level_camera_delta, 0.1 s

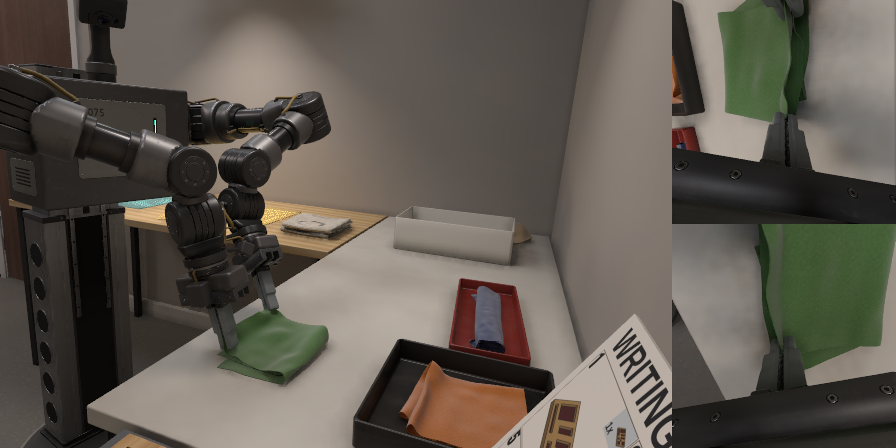R -161 358 681, 26 96 -5, 89 -26 -37, 3. L -107 338 790, 37 80 -47, -55 59 58, 2. Base. Camera 1161, 1 22 98, 100 -5 0

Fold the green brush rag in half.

R500492498506498492497 L500500500500500500498
